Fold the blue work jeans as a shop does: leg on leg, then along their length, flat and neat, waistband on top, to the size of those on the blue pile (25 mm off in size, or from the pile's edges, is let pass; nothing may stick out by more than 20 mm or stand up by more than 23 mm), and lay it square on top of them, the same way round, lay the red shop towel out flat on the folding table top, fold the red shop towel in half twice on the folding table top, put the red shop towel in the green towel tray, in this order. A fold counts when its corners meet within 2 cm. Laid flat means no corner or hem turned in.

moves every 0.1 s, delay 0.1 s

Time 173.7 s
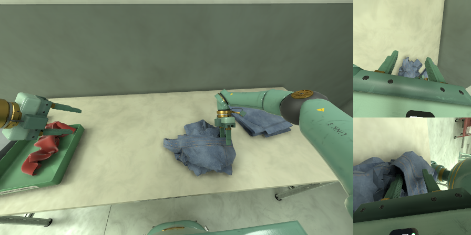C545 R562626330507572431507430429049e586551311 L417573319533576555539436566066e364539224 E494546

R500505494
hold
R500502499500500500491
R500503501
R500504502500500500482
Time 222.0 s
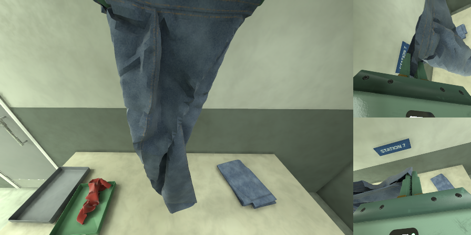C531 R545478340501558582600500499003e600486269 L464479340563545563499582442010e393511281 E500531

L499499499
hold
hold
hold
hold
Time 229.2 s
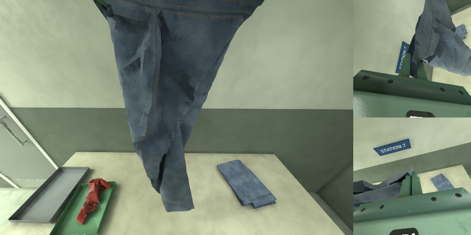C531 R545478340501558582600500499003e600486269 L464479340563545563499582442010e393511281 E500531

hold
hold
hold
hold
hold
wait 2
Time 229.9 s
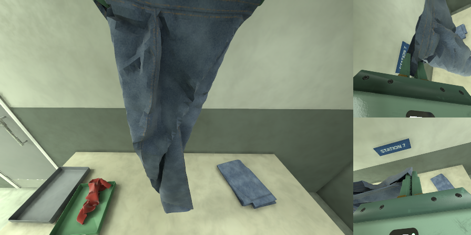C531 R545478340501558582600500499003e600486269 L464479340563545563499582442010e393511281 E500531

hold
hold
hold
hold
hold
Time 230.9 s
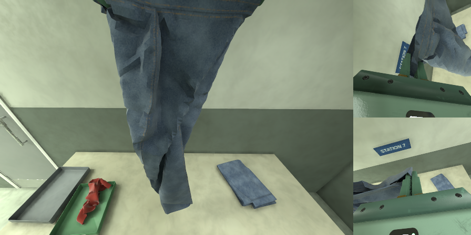C531 R545478340501558582600500499003e600486269 L464479340563545563499582442010e393511281 E500531

hold
R502500500500500499500 L500505499499500500500
R503502500499499498500 L501512499498501499500
R504504500499498498500 L502516500496501498500
R503505501499498499500 L503517500496502498500
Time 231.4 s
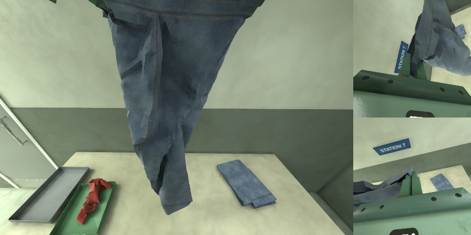C531 R546479341501558581600499500003e600486270 L465483340564546562500581441010e392513282 E500531

R503506501499498499500 L504519500495502498500
R503506500499498498500 L504521499495502498500
R502506499498498498500 L503523499495501498500
R502506499498498498500 L503525499494502498500
R502506500498498498500 L504528499493502498500
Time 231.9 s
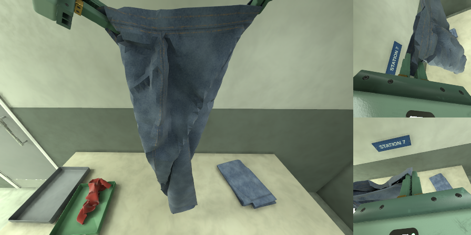C531 R547483341499561579600496504003e602488270 L467494340567549556501575434010e390520283 E500531

R501506501498497498500 L505529499494502497500
R501506502498497498500 L506531499493502497500
R501506501498497497500 L506532499493503497500
R501505501498497497500 L507532499493503498500
R500506501498497497500 L508533498492502497500
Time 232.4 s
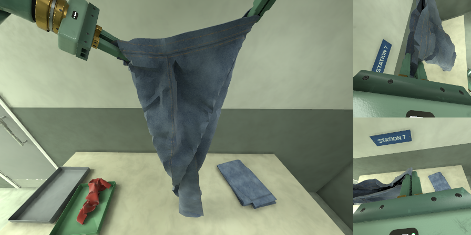C531 R547486342498564577599493509003e603489271 L470510340572552547501566425010e387530284 E500531

R499506501498497498500 L508534497492502497500
R498505501498496498500 L508535496492503497500
R497505501498496498500 L510537498491503497500
R496506501498497498500 L512538500491503497500
R496507501497497498500 L513537500491503497500
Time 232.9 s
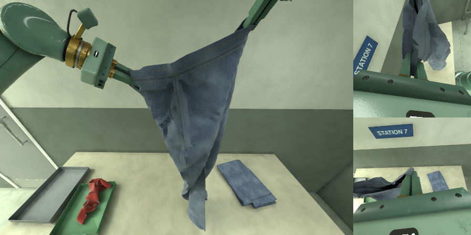C531 R546490344495568573598489516003e602490273 L475528339576554536501554416010e387540285 E500531

R495507501497496497500 L513536499492503497500
R494507501498496497500 L515536498492502497500
R493507500498496498500 L516535498492502497500
R493508499498497498500 L515534498492503497500
R493509499498497498500 L515534498492503497500
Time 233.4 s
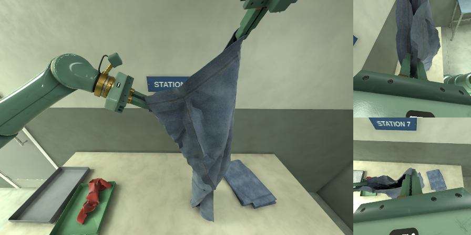C531 R543495345494572569596486523003e601491276 L483547339581554524500541409010e389551287 E500531

R493510500498496498500 L516534499492502497500
R493510501498496498500 L516533500492502497500
R493511500498496498500 L516531499492503497500
R492511500498497498500 L515529498492502497500
R492511499498497498500 L515528499493502498500
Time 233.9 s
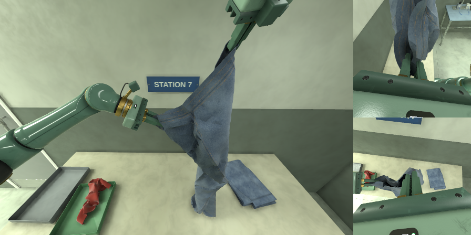C531 R539502346492576565594483530003e599493279 L492565339585552512497526404010e394561289 E500531

R492510499498497498500 L515525499493502498500
R492510500498497498500 L515523498493502498500
R493510500498497498500 L514522498494502497500
R494510500498497499500 L513521498494502497500
R495510500499497499500 L512519498494501498500
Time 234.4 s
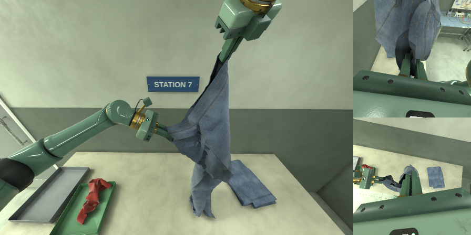C531 R535508346492579561591481536003e598494281 L499578339587549502494514401010e401569291 E500531

R495509500499497499500 L511517498495501498500
R496508500499498499500 L510516498495501498500
R496508500499498499500 L509516499495501498500
R496508500499498499500 L508515499496501499500
R497507499499498499500 L507513499496501499500
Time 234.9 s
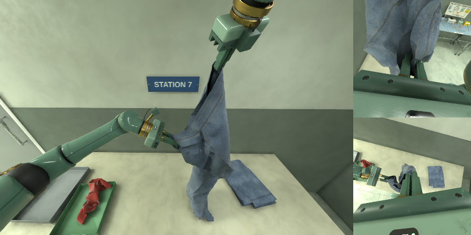C531 R533514347491581558589480541003e597496284 L505587339589545495492504400010e406575292 E500531

R497506499499498499500 L506510499497501499500
L504505499498501499500
hold
R500498498
hold
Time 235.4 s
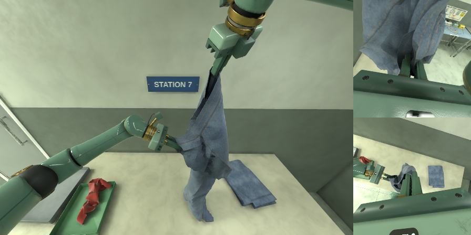C531 R532517348491582557588480543003e597497284 L507591339590544492491501400010e409576293 E500531

hold
hold
hold
R500497498
hold
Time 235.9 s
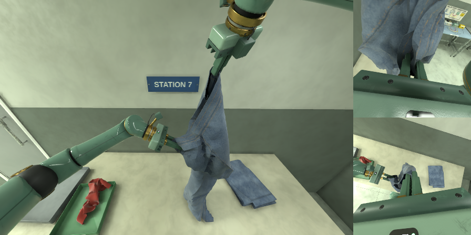C531 R532517348491582557588480543003e597497284 L507590339590544492491501400010e409576293 E500531

hold
hold
hold
hold
E498500
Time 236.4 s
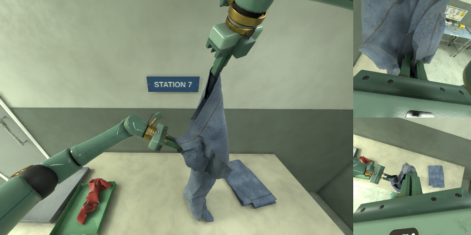C531 R532517348491582557588480543003e597497285 L507590339590544492491501400010e409576293 E500531

E491500
E486500
hold
hold
hold
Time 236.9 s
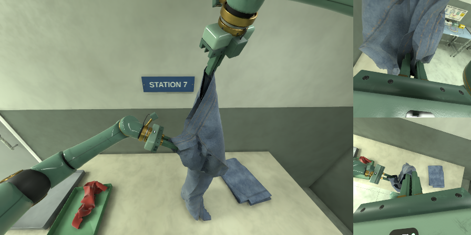C531 R527517349489582556586480547003e594497289 L502590339590544496496501400010e406576288 E497531

hold
hold
hold
hold
hold
hold
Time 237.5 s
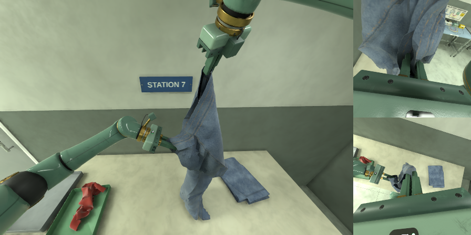C531 R526517349488582556586480547003e594497289 L502590339590544497496501400010e405576288 E497531

hold
hold
hold
hold
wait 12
L500500498500500500515
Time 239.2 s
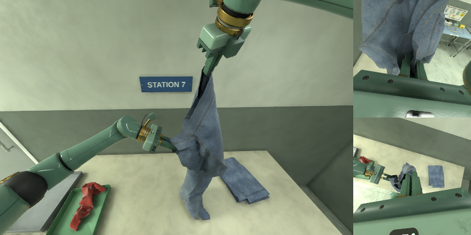C531 R526517349488582556586480547003e594497289 L502590339590544497496501400010e405576288 E497531

L500500498500500500512
hold
L500499499
L500499499500500500517
hold
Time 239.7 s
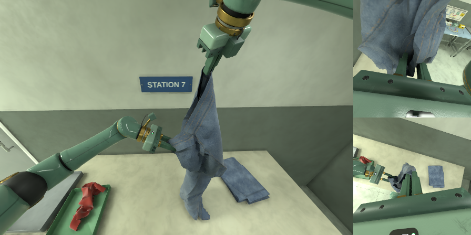C531 R526517349488582556586480547003e594497289 L502591339590544497496501400033e405576288 E497531

hold
hold
L501497499500501500500
L503491499500503499500
R500498498 L505487499500504499503
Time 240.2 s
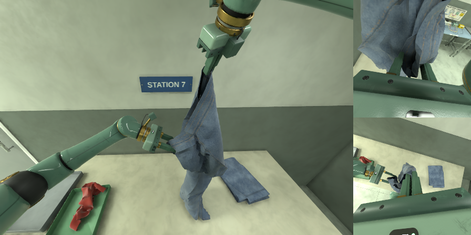C531 R526517349488582556586480547003e594497289 L502589339590543495494500400039e406575289 E497531

L507485499500504498500
L507484499500505498500
L506485499500505499500
L506486498500505499500
L506487498500504498500
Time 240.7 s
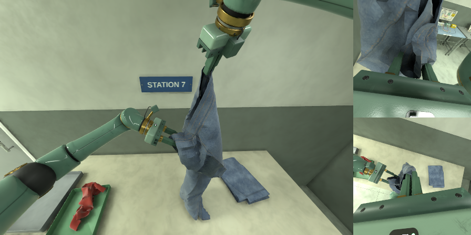C531 R526517349488582556586480547003e594497289 L505582339590541487485501401042e410572293 E497531

L507485497500505498505
L508485496500505498500
L508486494499505498497
L508486493499505498500
L507486492500506498500
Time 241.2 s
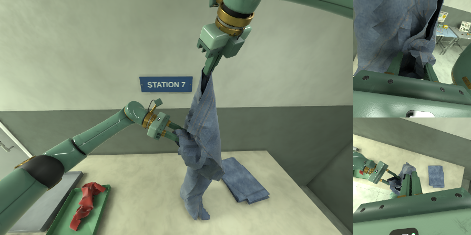C531 R526517349488582556586480547003e594497289 L509574337590538478477500403044e415569296 E497531

L507486492500506498500
L506488493500504499500
L503493495500502499500
L501497497
hold
